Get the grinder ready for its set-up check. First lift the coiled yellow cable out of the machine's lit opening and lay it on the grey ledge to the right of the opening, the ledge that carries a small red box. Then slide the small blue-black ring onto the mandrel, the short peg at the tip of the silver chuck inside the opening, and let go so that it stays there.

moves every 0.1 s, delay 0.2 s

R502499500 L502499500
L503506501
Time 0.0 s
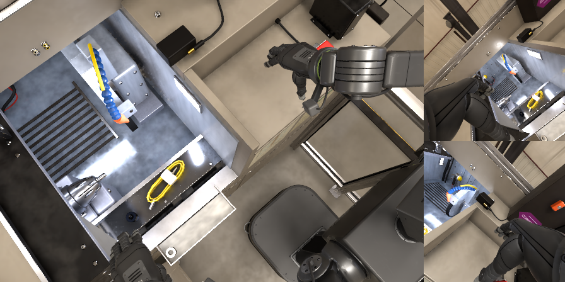C576 R537659324500600500435500576081t513490603i518589604m503589605r489590602l476588586e625636313 L473649237500600500565500424080t513510603i518411604m503411605r489410602l476412586e539643183

L504516502e497510487
L506531503e492520476
L508545505e485531466
L509556506e484536464
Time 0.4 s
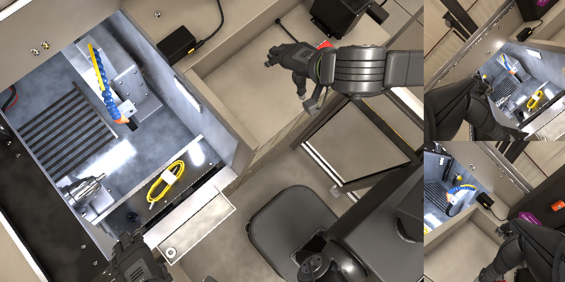C576 R537659324500600500435500576081t513490603i518589604m503589605r489590602l476588586e625636313 L473652237500600500565500424080t513510603i518411604m503411605r489410602l476412586e539644181

R502500499 L510563508
L511567509
L512569510e499525477
L513569510e501520481
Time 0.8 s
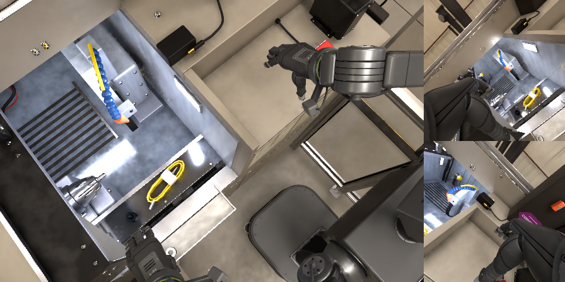C576 R536659323500600500435500576081t513490603i518589604m503589605r489590602l476588586e625636313 L475669239500600500565500424080t513510603i518411604m503411605r489410602l476412586e535653171

L513570509e502516485
L512570508e501513488
L512570508
L511566508
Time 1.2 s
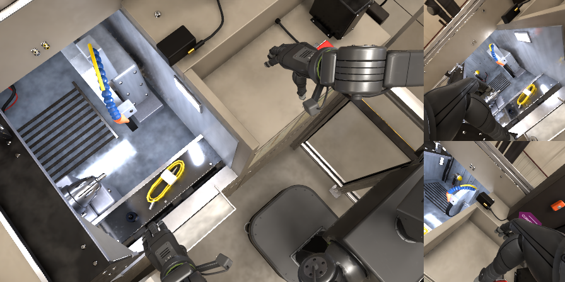C576 R537659324500600500435500576081t513490603i518589604m503589605r489590602l476588586e625636313 L478691242500600500565500424080t513510603i518411604m503410605r489410602l476412586e535660165

L511561508
L509546506
L507528503
hold
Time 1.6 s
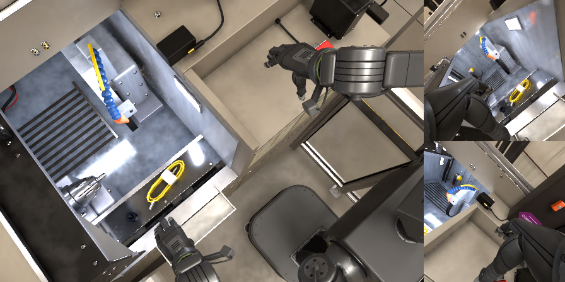C576 R536659324500600500435500576081t513490603i518589604m503589605r489590602l476588586e625636313 L480711244500600500565500424080t513510603i518411604m503410605r489410602l476412586e535663163

hold
hold
hold
hold
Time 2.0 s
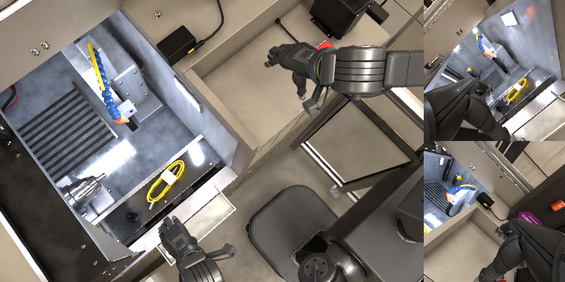C576 R537659324500600500435500576081t513490603i518589604m503589605r489590602l476588586e625636313 L482716245500600500565500424080t513510603i518411604m503410605r489410602l476412586e534663163

hold
hold
L503498500
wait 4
L501500500
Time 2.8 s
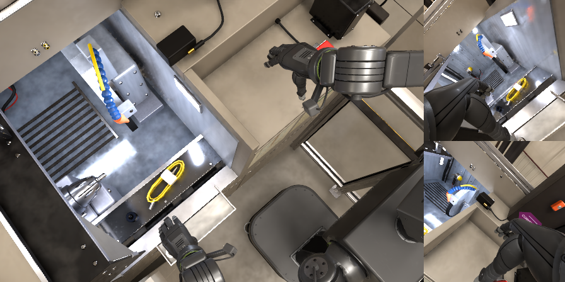C576 R537659324500600500435500576081t513490603i518589604m503589605r489590602l476588586e625636313 L482716245500600500565500424080t513510603i518411604m503410605r489410602l476412586e534663163

L499503500e495505499
L496509501501500498500e487516496
L493516503502499497500e476531493
L489524507502499495500e464546493
L487531514502499495500e454559498
L486536524501500495500e446569507
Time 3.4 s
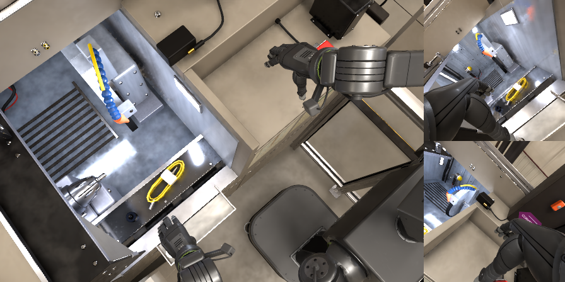C576 R537659324500600500435500576081t513490603i518589604m503589605r489590602l476588586e625636313 L480719245502600501565499424080t513510603i518411604m503410605r489410602l476412586e529670161

L487538536e441575520
L489536549499500499500e439574533
L493531559498501501500e441569547
L497524565498501504500e446560556
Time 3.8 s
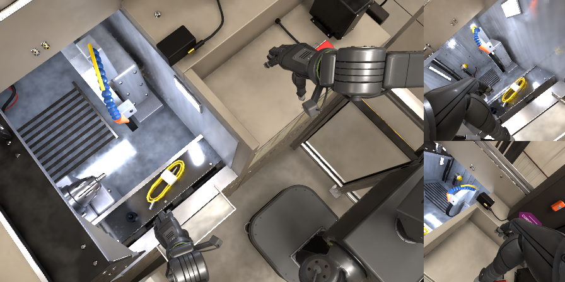C576 R536659323500600500435500576081t513490603i518589604m503589605r489590602l476588586e625636313 L476729251508600503565497424080t513510603i518411604m503410605r489410602l476412586e516686162

L502517565498500505500e455549559
L505510560499500507500e465537557
L507504550500500506500e475525549
L507500536500500506500
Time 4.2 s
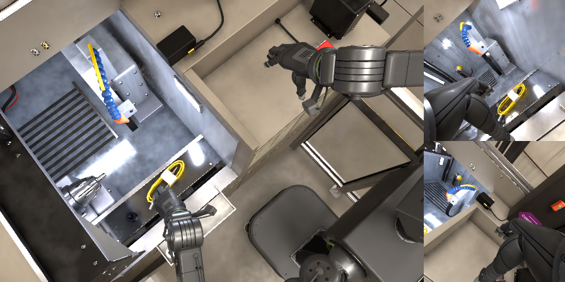C576 R536659324500600500435500576081t513490603i518589604m503589605r489590602l476588586e625636313 L474738269506600500564496424080t513510603i518411604m503410605r489410602l476412586e499706178

L506498521
L504499510
hold
hold
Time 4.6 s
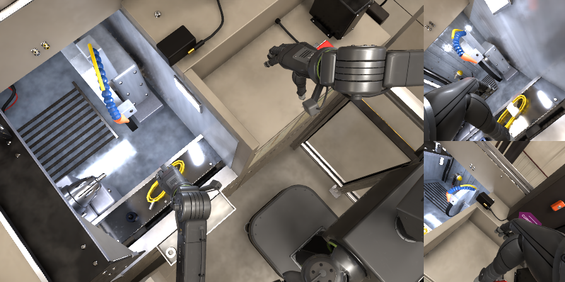C576 R537659324500600500435500576081t513490603i518589604m503589605r489590602l476588586e626635313 L475739282501600500565499424080t513510603i518411604m503410605r489410602l476412586e493713190

hold
L498506503500499500500t500499500i500501500m500501500r500501500l500501500
L494514506500498500500t500494501i500506501m500507500r500507500l500505503
L488526510500496500500t500489501i500511501m500512500r500512500l500508504
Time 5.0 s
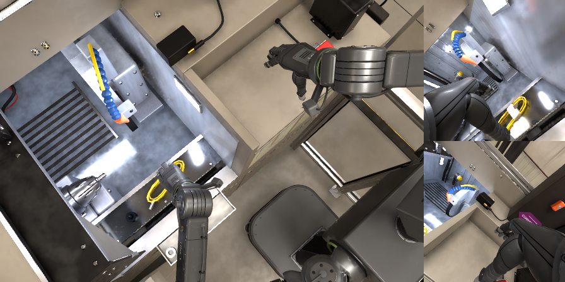C576 R537659324500600500435500576081t513490603i518589604m503589605r489590602l476588586e625635313 L475739283500600500565500424080t513510603i518411604m503411605r489410602l476413586e492713192

L484536512500495500500t500492501i500507501m500512500r500512500
L481545514500494500500t500494500i500505500m500505500r500505500l501506503
L481551514500494500500t500499500i500501500m500499500r500503500l500502501
L483551513501494501500t500489500i500506500m500502500l500502501
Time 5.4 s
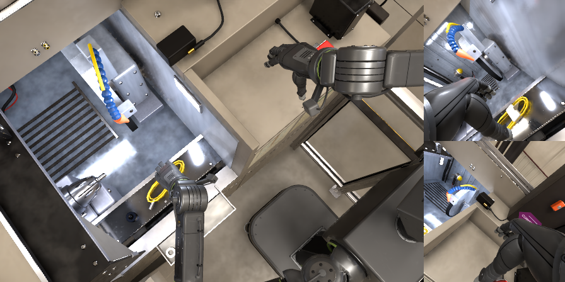C576 R537659324500600500435500576081t513490603i518589604m503589605r489590602l476588586e625635313 L471747286501600500568499426066t513501605i518421606m503423605r490422602l476420590e492716194

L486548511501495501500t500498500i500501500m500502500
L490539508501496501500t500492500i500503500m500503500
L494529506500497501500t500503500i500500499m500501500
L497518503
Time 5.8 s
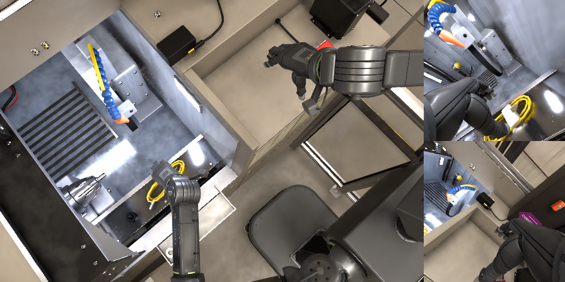C576 R536659324500600500435500576081t513490603i518589604m503589605r489590602l476588586e625635313 L465763290501600500572499431057t513495605i518424606m503424605r490424602l476422591e492722198

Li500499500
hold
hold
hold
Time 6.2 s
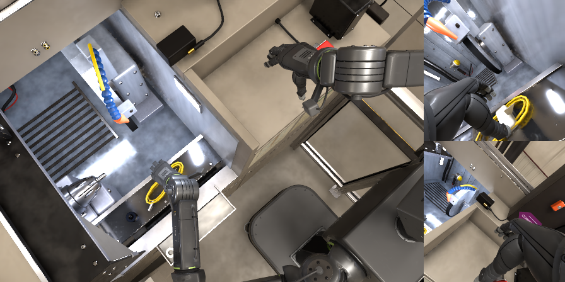C576 R537659324500600500435500576081t513490603i518589604m503589605r489590602l476588586e626635313 L464769291500600500573500432059t513497605i518424605m503424605r490424602l477422591e492725200

L497500494t500503500i500498500m500497500r500497500l500498499
L493502487
L488503480r500498500
L486504477501501500500
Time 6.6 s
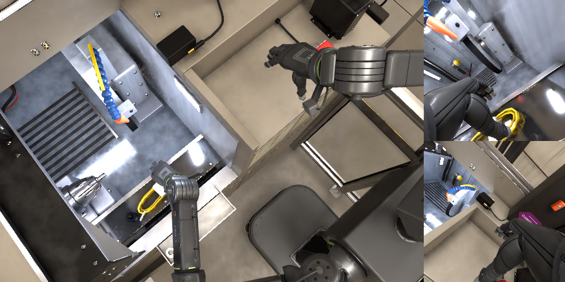C576 R537659324500600500435500576081t513490603i518589604m503589605r489590602l476588586e625635313 L463769291500600500573500432062t513498605i518423605m503423605r490422602l477422591e492725200

L486504477
L489503481
L493502488
L497501493
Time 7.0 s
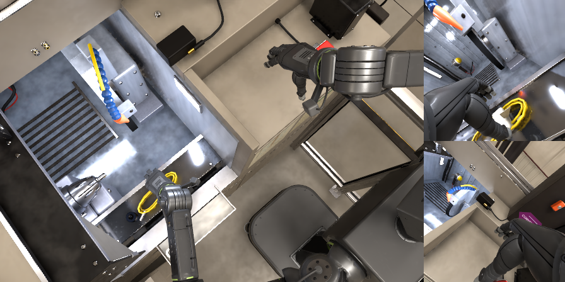C576 R537659324500600500435500576081t513490603i518589604m503589605r489590602l476588586e625635313 L459770284500600501573500431065t513500605i518422605m503422605r490421602l477423591e493723195

hold
hold
hold
L502507500
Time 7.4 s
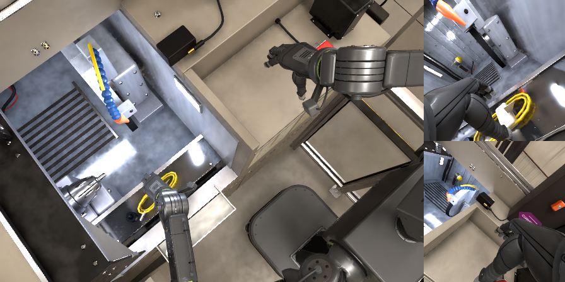C576 R537659324500600500435500576081t513490603i518589604m503589605r489590602l476588586e625635313 L457771282500600501573500431065t513500605i518422605m503422605r490421602l477423591e494722192

L502514500e499502503
L502522500
L501525500500500501500
L501525500
L502522500
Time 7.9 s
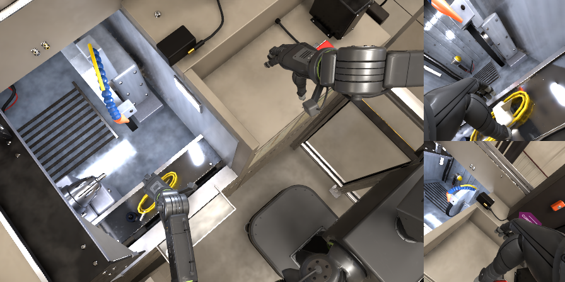C576 R537659324500600500435500576081t513490603i518589604m503589605r489590602l476588586e625636313 L457776282500600501573500431065t513500605i518422605m503422605r490421602l477423591e494723193

L502514500
hold
hold
hold
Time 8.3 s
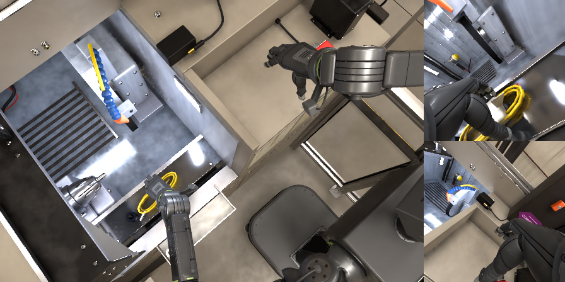C576 R536659324500600500435500576081t513490603i518589604m503589605r489590602l476588586e625636313 L457782282500600501573501431065t513500605i518422605m503422605r490421602l477423591e494724193

hold
Lt500498500i500503500m500503500r500503500l500503501
Lt500496500i500505500m500505500r500505500l500505501
Li500505500m500505500r500505500l500505501
Lt500496500i500505500m500505500r500505500l500502500
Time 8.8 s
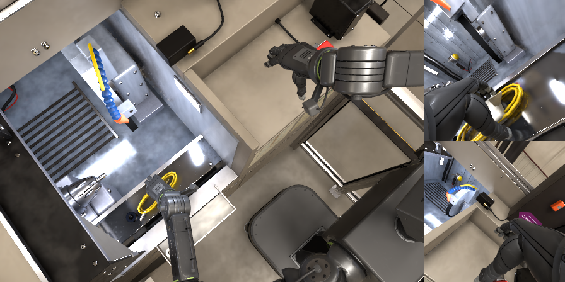C576 R537659324500600500435500576081t513490603i518589604m503589605r489590602l476588586e625636313 L457783282500600501573501431064t513499605i518423605m503422605r490422602l477424591e494725193

Lt500496500i500505500m500505500r500505500l499500499
Lt500496500i500505500m500505500r500505500l499498498
Lt500496500i500505500m500505500r500505500
Lt500496500i500505500m500505500r500505500
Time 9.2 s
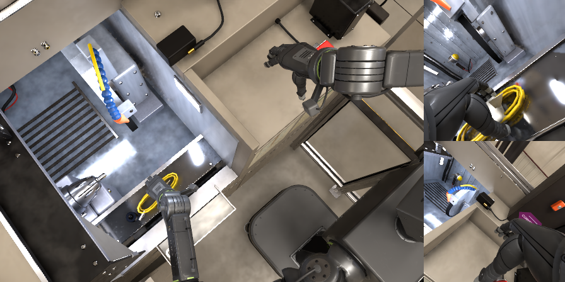C576 R537659324500600500435500576081t513490603i518589604m503589605r489590602l476588586e625636313 L457783282500600501573501431051t513494605i518430605m503430605r490429602l478432593e494725193

L501497500t500500499i500501500m500501500r500506500l500503499
L501489499t500489499i500504499m500502499r500501500l500505500
L500478499t501477497i500509499m500504499r500502500
L500466499t501470495i500513498m500506498r500503499
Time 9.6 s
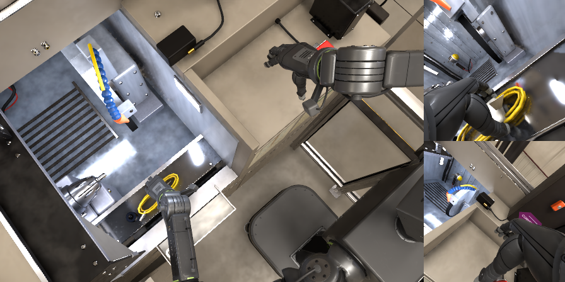C576 R537659324500600500435500576081t513490603i518589604m503589605r489590602l476588586e625636313 L457783282500600501573501431049t513494605i518433605m503433605r490433602l477430591e494725193

L500461498t501473495m500507498
L500468499t501473494i500517497m500511498l500504500
Lt500473494
hold
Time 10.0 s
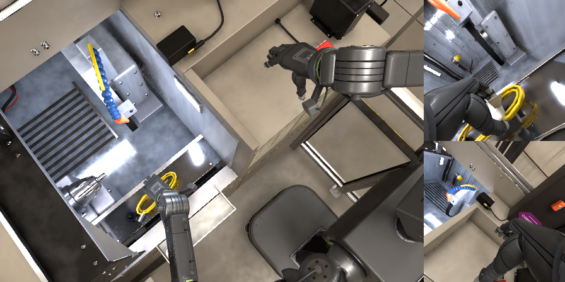C576 R536659324500600500435500576081t513490603i518589604m503589605r489590602l476588586e625636313 L457775282499600501573501431045t514490604i518433605m503432605r489432602l477435592e494722192

hold
hold
hold
R506496508500502502500 L504484500
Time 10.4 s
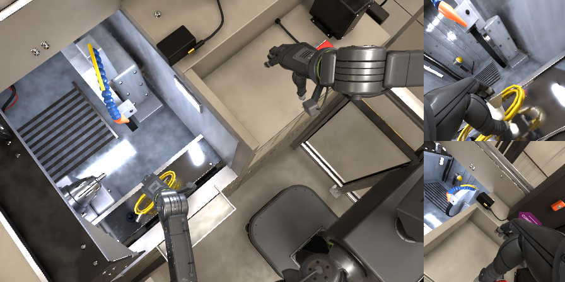C576 R536659324500600500435500576081t513490603i518589604m503589605r489590602l476588586e625636313 L457770282500600501573501431044t514490604i518433605m503433605r489433602l477438592e493721192

R510492517501505503500 L506468500500501500500
R516487528502508505500 L509449500500504500500
R521483536502510506500 L513438501501507501500
R524481542502512507500 L517431501501510501500
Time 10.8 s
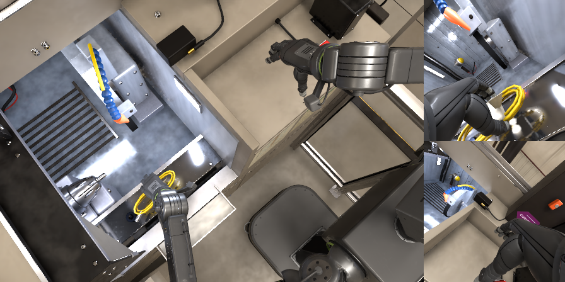C576 R538657328498600501438498579081t513490603i518589604m503589605r489590602l476588586e627636314 L457763281500600501572501431044t514490604i518433605m503433605r489433602l477438592e493719191

R526480544502513507500 L519427501502512501500
R527480545503513507500e517501506 L520426501502513501500
R528480545503513507500e517501505 L520425501502514501500e497484504
R529480544503513507500e517501505 L520426501502514501500e495482508
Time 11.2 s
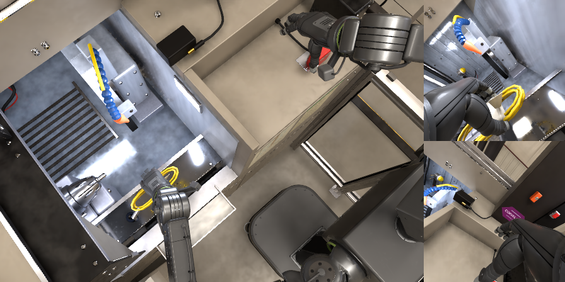C576 R544652339492600503448493585081t513490603i518589604m503589605r489590602l476588586e632636317 L462745282499600502565503424044t514490604i518433605m503433605r489433602l477438592e493715190

R531480544502513507500e516501506 L521425502502515501500t499473494i499516497r501504500e495478510
R531481542502513506500e510500504 L521425504502514501500e494474513
R530482539502512506500e513501506 L521425505502514501500e495466514
R526486532502510505500e511502506 L520425506503513501500e498458513
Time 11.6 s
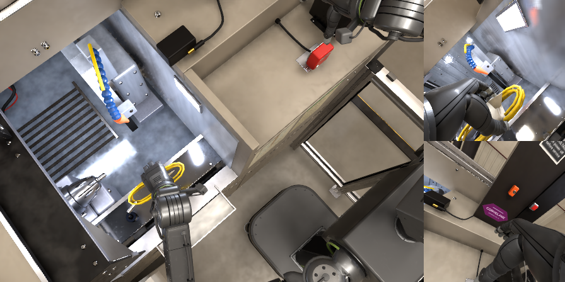C576 R553645355484598507462487592081t513490603i518589604m503589605r489590602l476588586e639636319 L468720283498600505552505415044t513490604i517433605m503433605r490432602l477438592e492708193

R521489525502508504500e509501505 L520425507503513501500e501450512
R514493515 L520425508503513501500e504447512
L520425509502512502500e508443513
R505498503 L522426511502512502500e511442516
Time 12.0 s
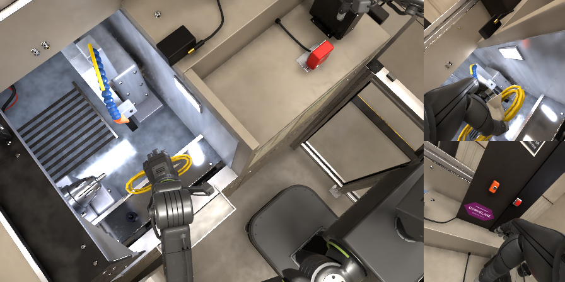C576 R559642363481598510471484594081t513490603i518589604m503589605r489590602l476588586e641636320 L473700285498600507541508409044t513490604i517433605m503433605r490432602l477438592e491698196

R503499501 L525428515502511502500e515442517
L532435523502510502500e517444522
L540444530502509501500e521445524
L547458538502506501500e523448524
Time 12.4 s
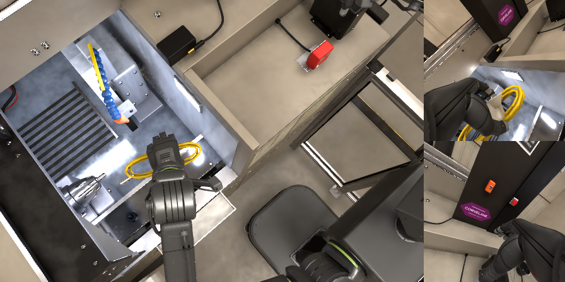C576 R560641364480597511473484595081t513490603i518589604m503589605r489590602l476588586e642636320 L479678289498600509528510405044t513490604i517433605m503433605r490432602l477438592e494681200

L552472544502504501500e524453526
L555485548e521461529
L556494550e519469534
L557500551e517474538
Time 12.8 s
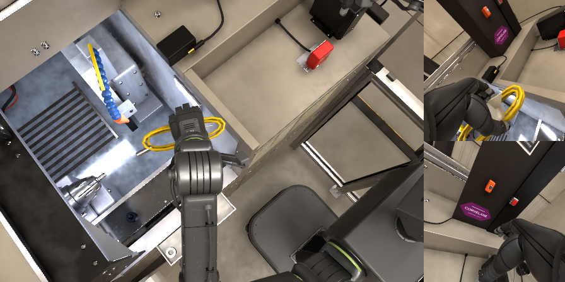C576 R560641364481597511473484595081t513490603i518589604m503589605r489590602l476588586e642636320 L493665301498599511521511403044t513490604i517433605m503433605r490432602l477438592e500664208

L557502551e518477542
L557503552e520479544
L557503552e523481547
L557505551500500500500e525483549
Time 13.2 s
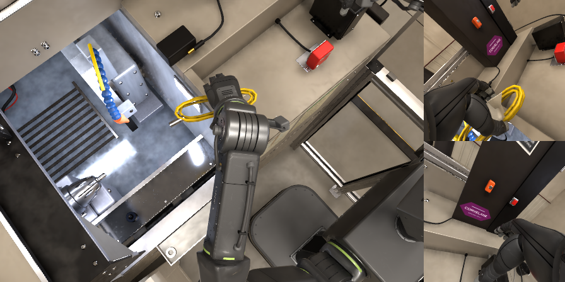C576 R560641364481597511473484595081t513490603i518589604m503589605r489590602l476588586e642636320 L512665318497599511521512403044t513490604i517433605m503433605r490432602l477438592e508653222

L556509550
L552519547499500499500
L546529542498501499500
L535542533497501499500
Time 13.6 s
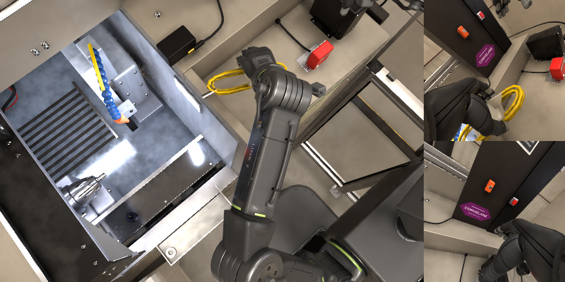C576 R561641365480597511473484595081t513490603i518589604m503589605r489590602l476588586e642636320 L528667334497599510521511403044t512490604i517433605m503433605r490432602l477438592e516648236

L523552523496500499500
L512559513495500498500
L505561506495500498500e492514515
L502559502495500498500e491514512
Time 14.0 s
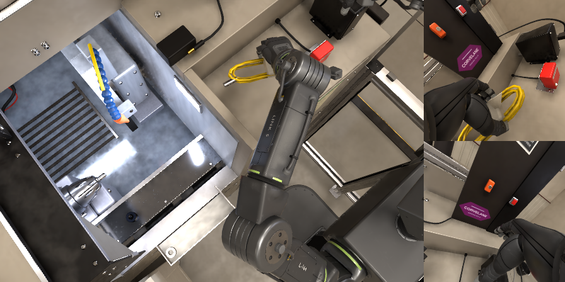C576 R561641365480597511473484595081t513490603i518589604m503589605r489590602l476588586e642636320 L537679342498600507521507403044t512490604i517433605m503433605r490432602l477438592e518649245

L500555500495500499500e493512511
L500546500496500499500e494511509
L501537499
L501528499
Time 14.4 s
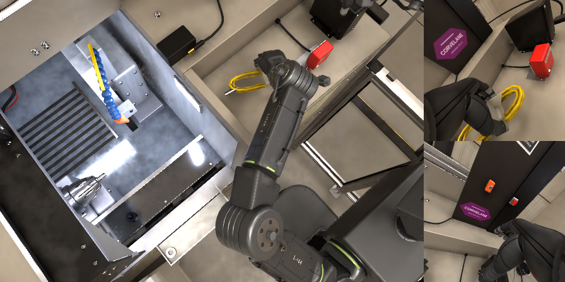C576 R561641365480597511473484595081t513490603i518589604m503589605r489590602l476588586e642636320 L537699344500600501521501402044t512490604i517433605m503433605r490432602l477438592e516654249

L501522498
L501514498
hold
hold
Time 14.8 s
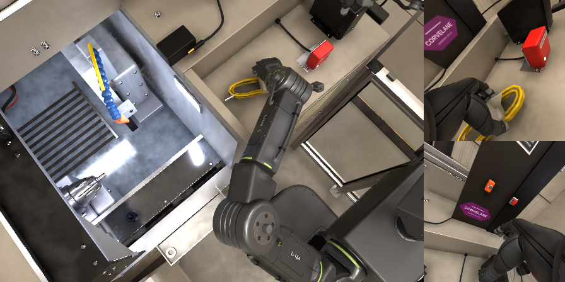C576 R561641365480597511473484595081t513490603i518589604m503589605r489590602l476588586e642636320 L537707344500600500521500402044t512490604i517433605m503433605r490432602l477438592e514656250

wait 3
L500499499
R501499497
L499500498
hold
hold
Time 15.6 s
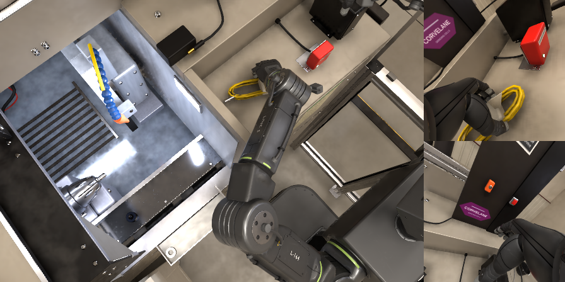C576 R561641364480597511473484595081t513490603i518589604m503589605r489590602l476588586e642636320 L537708344500600500521500402044t512490604i517433605m503433605r490432602l477438592e514656250

R501499498
L500499499
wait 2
Lt500486498i500508499m501505499r500502499
Lt501500500i500501500m500501500r500501500
Lt500501500i500499500m500499500r500499500l500499500
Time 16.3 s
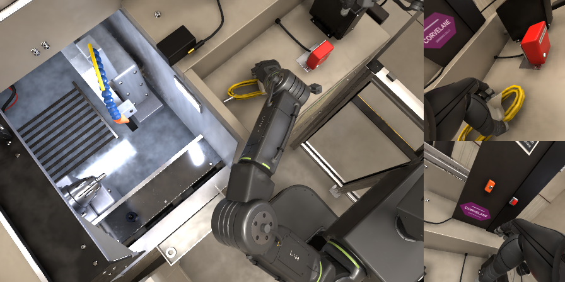C576 R561641364480597511473484595081t513490603i518589604m503589605r489590602l476588586e642636320 L537708344500600500521500402044t512490604i517433605m503433605r490432602l477438592e514656250

Lt500501500i500498500m500498500r500498500l500498500
Lt500501500i500497500m500497500r500497500l500497500
Lt500501500i500497500m500497500r500496500l500496500
Lt500507500i500492500m500492500r500492500l500488500
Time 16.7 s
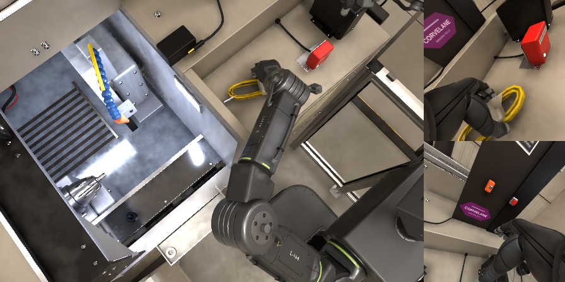C576 R561641364480597511473484595081t513490603i518589604m503589605r489590602l476588586e642636320 L537708344500600500521500402049t513493604i517431605m503431605r490431602l477437592e514656250

Lt500511500i500488500m500488500r500488500l500482497
Li500489500m500489500r500489500l500485496
hold
hold
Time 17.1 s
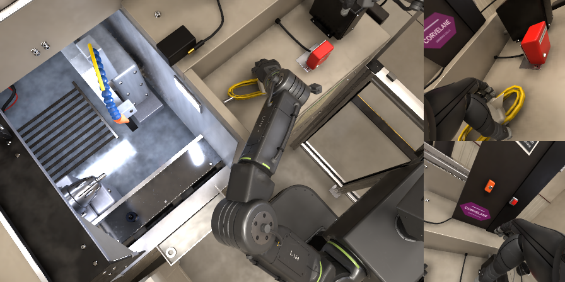C576 R561641364480597511473484595081t513490603i518589604m503589605r489590602l476588586e642636320 L537708344500600500521500402068t513502605i517421605m503421606r490420603l476422590e514656250

hold
L501493498
L501483498
L500467497
L500452496e507490495
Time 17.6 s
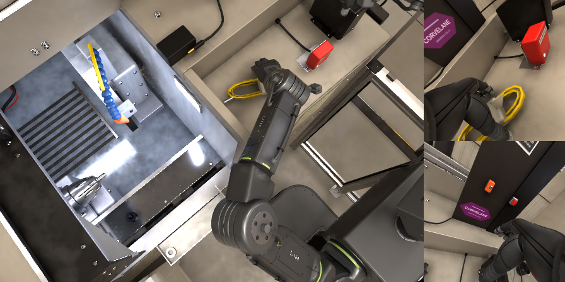C576 R561641364480597511473484595081t513490603i518589604m503589605r489590602l476588586e642636320 L537707343500600500521500402075t513505604i517417605m503417606r490416602l476417588e514656250

L498440494e510487493
L496432491501499500500e511485492
L489433484503495499500e507486485
L479439474505490499500e501487474
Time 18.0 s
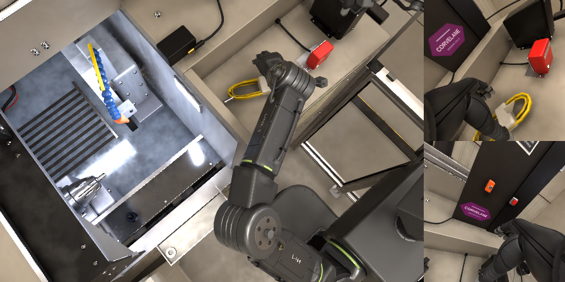C576 R561641364480597511473484595081t513490603i518589604m503589605r489590602l476588586e642636320 L537693343500600500521500402075t513505604i517417605m503417606r490416602l476417588e517652248

L468453463507486498500e493491460
L458468453508482497500e487495449
L452482447509479496500e483501442
L449491445510478496500e482506439
